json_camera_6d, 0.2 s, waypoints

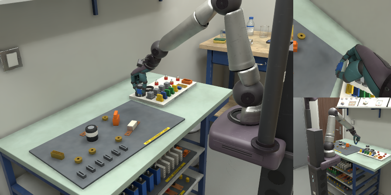R -33 -37 1389, 4 91 41, -78 -23 58, 14, tips 15 26 124, 16 65 125, 6 45 63, -10 43 56, -22 42 50. Base. Camera 654, -4 -91 -41
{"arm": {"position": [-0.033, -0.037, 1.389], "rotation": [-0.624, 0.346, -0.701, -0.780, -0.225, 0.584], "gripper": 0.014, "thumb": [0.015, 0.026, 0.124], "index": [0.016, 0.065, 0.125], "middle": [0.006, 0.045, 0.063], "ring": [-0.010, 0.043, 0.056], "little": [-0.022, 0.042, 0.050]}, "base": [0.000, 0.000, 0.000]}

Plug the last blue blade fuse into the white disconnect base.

{"arm": {"position": [0.003, -0.062, 1.441], "rotation": [-0.618, 0.348, -0.705, -0.786, -0.230, 0.575], "gripper": 0.000, "thumb": [0.016, 0.039, 0.121], "index": [0.018, 0.054, 0.122], "middle": [0.006, 0.044, 0.063], "ring": [-0.010, 0.043, 0.056], "little": [-0.022, 0.042, 0.050]}, "base": [0.000, 0.000, 0.000]}
